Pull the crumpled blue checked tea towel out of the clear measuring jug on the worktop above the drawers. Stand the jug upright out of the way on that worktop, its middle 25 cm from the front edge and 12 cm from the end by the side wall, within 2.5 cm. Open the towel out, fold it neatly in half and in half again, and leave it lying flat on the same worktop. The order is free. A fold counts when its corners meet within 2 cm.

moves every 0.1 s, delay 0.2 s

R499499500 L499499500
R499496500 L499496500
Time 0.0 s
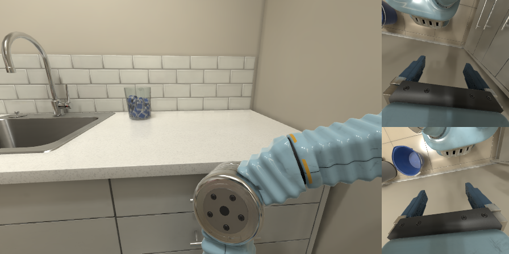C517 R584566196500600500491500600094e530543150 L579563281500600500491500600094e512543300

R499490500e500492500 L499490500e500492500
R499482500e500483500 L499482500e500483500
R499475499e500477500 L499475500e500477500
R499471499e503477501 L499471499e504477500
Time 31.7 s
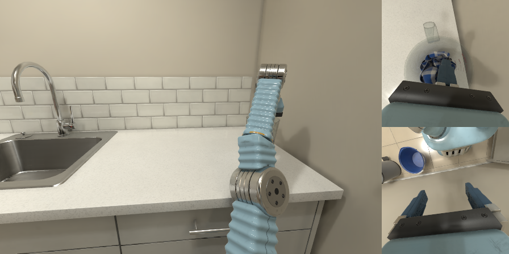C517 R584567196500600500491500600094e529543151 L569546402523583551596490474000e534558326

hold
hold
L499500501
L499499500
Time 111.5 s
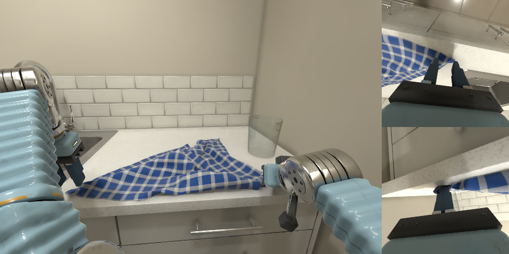C517 R555568348515558580402500518000e548561226 L424557332497596527400500490034e468553273

L500496498500500500500
hold
hold
hold
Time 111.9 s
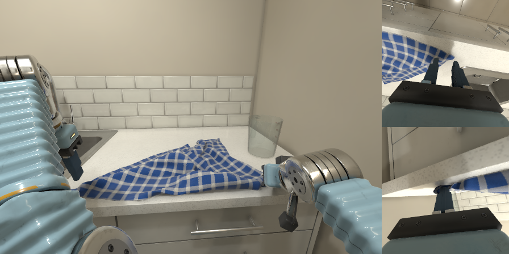C517 R555568348515558580402500518000e548561226 L424555332497596527400500491034e468553275

L501498500500501500500
L502497502500503501500
L505495507501508504500
L508493513501513507500
L512491519501519509500e510494506
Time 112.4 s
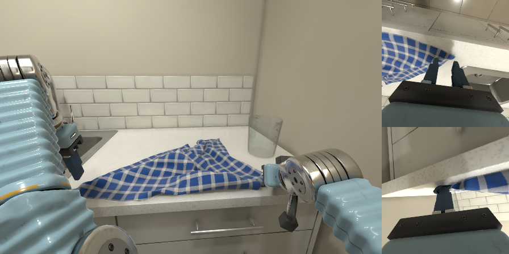C517 R555568348515558580402500518000e548561226 L425555333497596528400498496034e468553276

L517489525501525512500e513492509
L521488529501530514500e515492511
L524488535501534516500e516493513
L528487540501539519500e518492515
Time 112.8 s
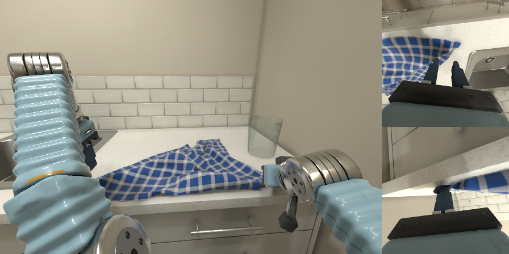C517 R555568348515558580402500518000e548561226 L431551342492595531406483528034e473550279

L532488543500542521500e520492516
L536489545499544522500e522492517
L538491546498546523500e523493518
L541494547497547524500e523494519
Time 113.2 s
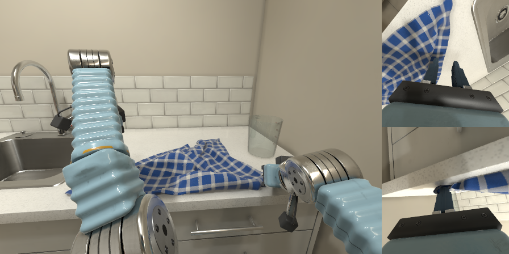C517 R555568348515558580402500518000e548561225 L444547360485592537444461573034e481547286

L543497548497547525500e523496519
L544499547497546525500e523497518
L545502545496546524500e523498519
L543505542496543523500e522498518
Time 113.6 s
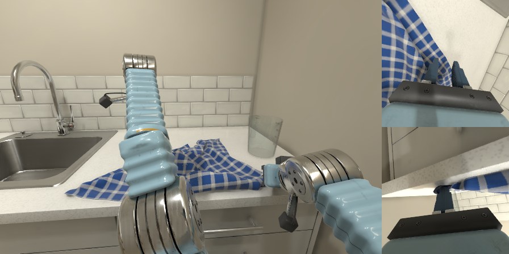C517 R555568348515558580402500518000e547561225 L461546379481588544514458590034e490545294

L541507538496540522500e520499516
L539508535496538521500e519500515
L536508531496534519500e517501514
Re503504504 L531509526497529516500e515502512
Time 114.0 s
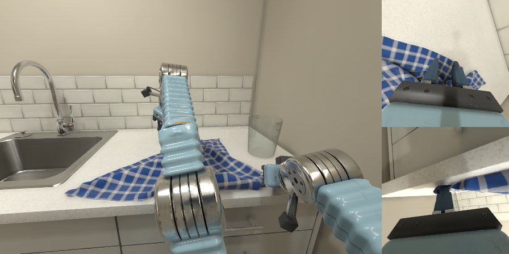C517 R555568348515558580402500518000e547561225 L478550395481585549571477567034e499545301

L526508521498524513500
L520506516498519510500
L515504511499514508500
L509502506500508505500
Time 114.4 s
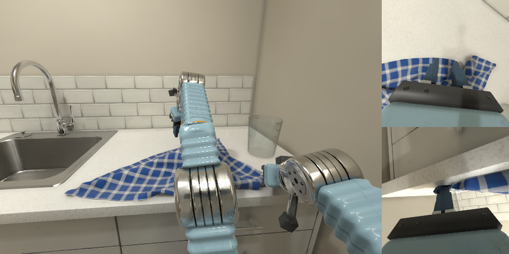C517 R555568348515558580402500518000e548561225 L489553404482583552593496538034e504546305

hold
hold
hold
hold
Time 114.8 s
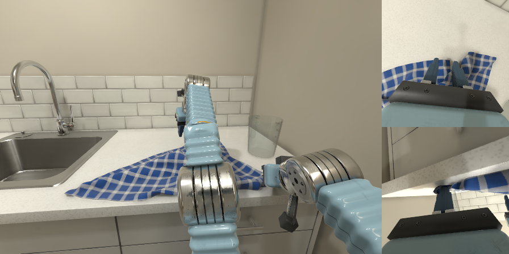C517 R555568348515558580402500518000e548561225 L491554406483583553595500531034e504546306

hold
L499499499
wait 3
L500508502497500499504
L501517506494500498500
L502527509492500497500
L502530509492500497500
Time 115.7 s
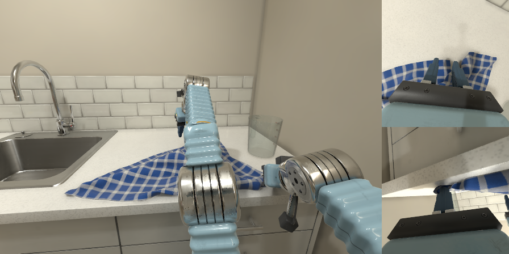C517 R555568348515558580402500518000e548561225 L491557407483584551595500531038e507546308

L501526506494500498500
L500516502
L500507499
hold
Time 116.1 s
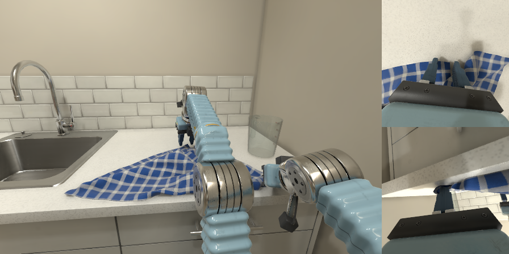C517 R555568348515558580402500518000e548561225 L492568410486589543595500531038e511548313

hold
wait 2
L499499499
L499500500
L499501500
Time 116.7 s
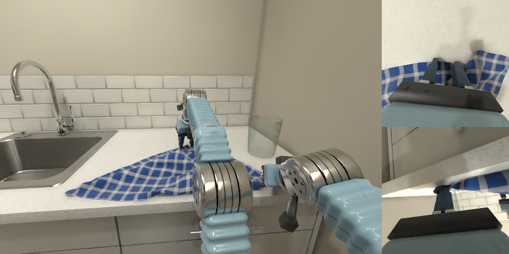C517 R555568348515558580402500518000e548561225 L492569410486589543595500531038e510548312

L500501500
L500501500
hold
L499502500500500500462
hold
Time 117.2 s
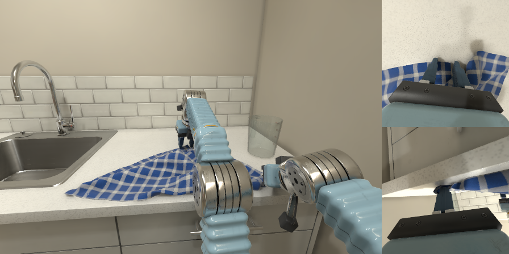C517 R555568348514558581402500518000e548561226 L492570411486589543595500531038e511548313

L501501500
hold
L501501500
hold
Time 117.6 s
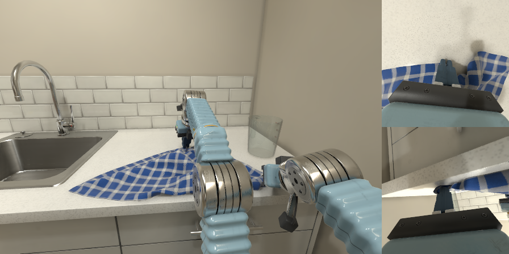C517 R555568348515557581402500518000e548561226 L492570411486589543595500531002e511548313

hold
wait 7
L500492497501501499500e487499497
L497491498502501498500e470502498
L491490504504500496500e458507503
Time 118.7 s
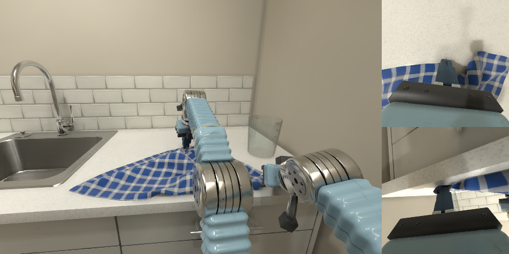C517 R555568348515558580402500518000e548561225 L492569410486589543595500531002e510548312

L481488511506498495500e459511509
L474483519510497497500
L470477522515496500500
L467473520518495503500
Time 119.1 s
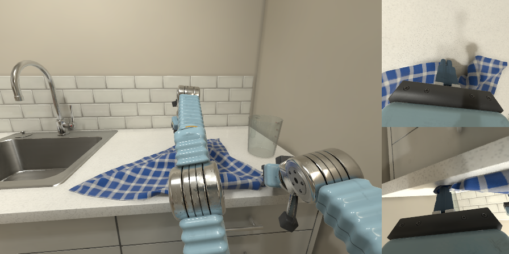C517 R555568348515558580402500518000e548561225 L485564414489586550594493533002e497551314

L461475519518493504500
L457478518518492505500
L452480516517492505500
L451483513515492504500
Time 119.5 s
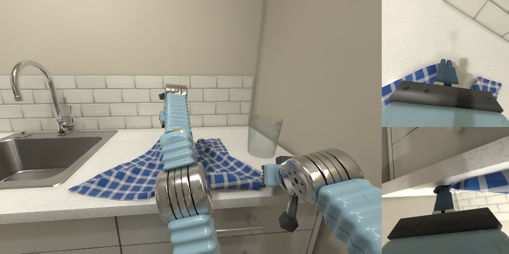C517 R555568348515558580402500518000e548561225 L470555422480571567591489539002e493551313

L451488510513491503500
L452496504511490502500
L453504498508491501500
L454509493505491500500
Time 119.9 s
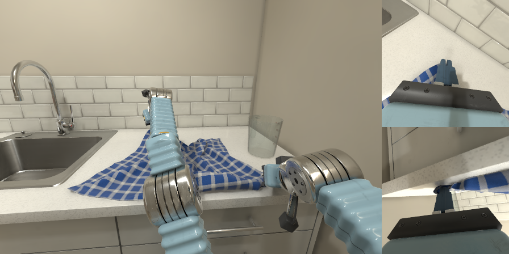C517 R555568348515558580402500518000e548561225 L450551426468557576587485548002e487553313

L455512491503490499500
L457514490502489500500
L460515489500489503500
L464515487497488506500
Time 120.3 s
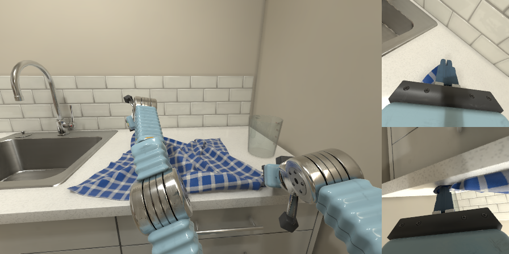C517 R555568348515558580402500518000e548561225 L432556424459554574580482558002e482554311

L468514486495486509500
L473514487495487510500
L479515488495489509500
L486514491496493506532
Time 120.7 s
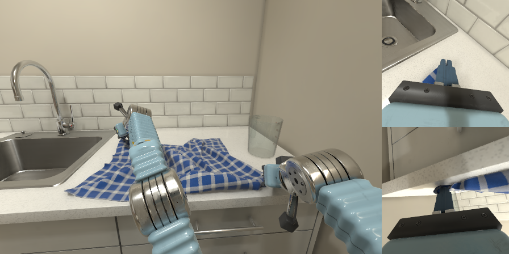C517 R555568348515558580402500518000e548561225 L418563419441552562570493571002e483554311

L493512495498496503500
L497507497
L501500498
L504492496
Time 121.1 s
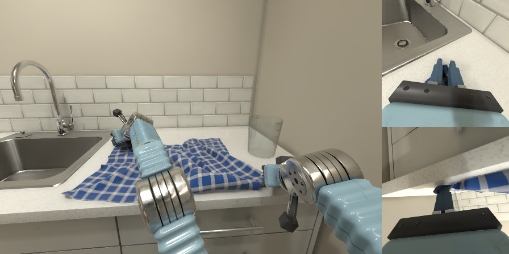C517 R555568348515558580402500518000e548561225 L414568417434550556565500576032e485554312

L507485494
L509477491
L511471490
L511473490
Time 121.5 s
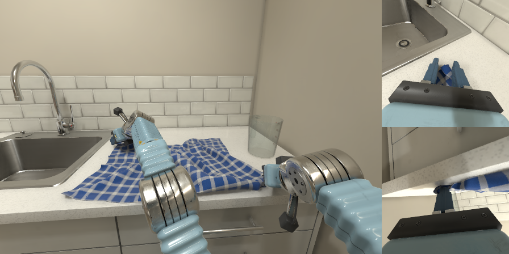C517 R555568348515558580402500518000e548561225 L417563415434550556565499576034e487552311

L509479492
L505487495
L502493497
hold
